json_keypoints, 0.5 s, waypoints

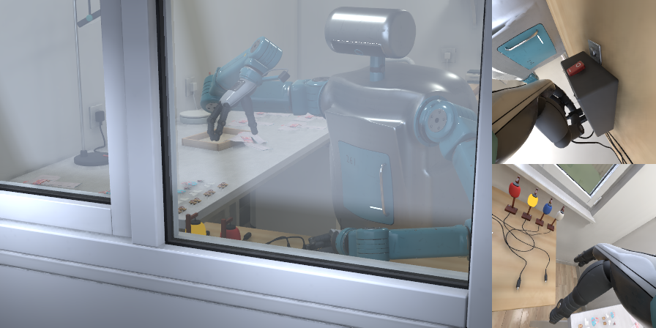R 420 -202 259, 0 0 -100, 100 0 0, 96, tips 15 -12 123, 21 106 124, 4 106 125. L 477 159 57, 59 -74 -34, 77 64 -5, 0, tips 17 -35 106, 19 -56 109, 7 -45 63. Camera 1492 1546 703, -52 -82 -25, -84 54 -1
{"right": {"points": [420.0, -202.1, 378.7, 362.0, -202.0, 258.7, 478.0, -202.0, 258.7], "thumb": [15.0, -11.9, 123.1], "index": [21.2, 105.6, 124.3], "middle": [4.0, 106.1, 125.3]}, "left": {"points": [406.2, 247.0, 97.7, 484.6, 165.2, 56.9, 469.1, 152.4, 57.9], "thumb": [17.3, -35.1, 106.0], "index": [18.5, -55.7, 108.6], "middle": [6.6, -44.6, 63.4]}}

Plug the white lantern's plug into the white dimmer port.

{"right": {"points": [420.6, -201.9, 378.5, 362.6, -201.8, 258.6, 478.6, -201.9, 258.5]}, "left": {"points": [405.7, 247.4, 91.8, 483.8, 165.9, 50.0, 468.5, 153.1, 51.0], "thumb": [20.4, -46.1, 101.0], "index": [21.0, -43.8, 100.6]}}
